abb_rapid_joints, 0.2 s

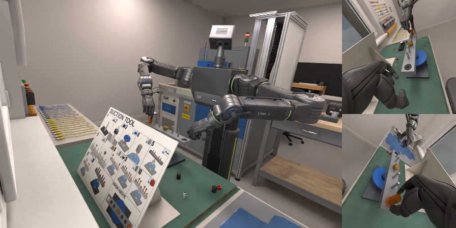R joints 111 55 -122 121 99 -36 -10, 442 -127 989, 0 -3 -100, 38 93 -3, 16, tips 12 19 105, 13 59 105, 6 37 62, -9 34 55, -18 33 50. L joints 67 71 -72 113 107 -57 -17, 440 211 982, -21 -16 -96, -57 82 -1, 17, tips 14 -19 90, 14 -60 92, 5 -37 62, -8 -34 55, -18 -33 50. Torso joints 740. Base. Camera 992 625 1273, -66 -70 -27, -74 66 8
T_ROB_R: MoveAbsJ [111.4,55.0,-121.9,120.6,99.2,-36.5,-9.9], vmax, fine, tool0;
T_ROB_R: g_MoveTo 16.0;
T_ROB_R: Set_thumb [12.4,19.3,104.6];
T_ROB_R: Set_index [12.6,59.2,105.2];
T_ROB_R: Set_middle [5.7,36.6,61.7];
T_ROB_R: Set_ring [-8.6,34.2,55.1];
T_ROB_R: Set_little [-18.2,32.6,49.8];
T_ROB_L: MoveAbsJ [66.9,71.0,-72.3,112.6,106.5,-56.7,-17.1], vmax, fine, tool0;
T_ROB_L: g_MoveTo 16.8;
T_ROB_L: Set_thumb [14.1,-19.0,90.5];
T_ROB_L: Set_index [13.9,-60.1,91.6];
T_ROB_L: Set_middle [5.4,-36.6,61.9];
T_ROB_L: Set_ring [-8.3,-33.9,55.1];
T_ROB_L: Set_little [-17.6,-33.0,50.0];
Set_torso [740.5];
Set_base [0.0,0.0,0.0];

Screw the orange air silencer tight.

T_ROB_R: MoveAbsJ [100.0,51.0,-108.7,106.6,125.5,-55.8,-60.9], vmax, fine, tool0;
T_ROB_R: g_MoveTo 16.1;
T_ROB_R: Set_thumb [12.5,19.2,104.7];
T_ROB_R: Set_index [13.2,58.5,105.2];
T_ROB_R: Set_middle [5.7,36.6,61.9];
T_ROB_R: Set_ring [-8.7,34.1,54.9];
T_ROB_R: Set_little [-18.0,32.6,49.9];
T_ROB_L: MoveAbsJ [66.9,71.0,-72.3,112.6,106.6,-56.7,-17.2], vmax, fine, tool0;
T_ROB_L: g_MoveTo 17.3;
T_ROB_L: Set_thumb [13.3,-18.5,90.5];
T_ROB_L: Set_middle [5.4,-36.7,61.5];
T_ROB_L: Set_ring [-8.4,-33.8,55.0];
T_ROB_L: Set_little [-17.8,-33.0,49.7];
Set_base [0.0,-0.1,0.0];
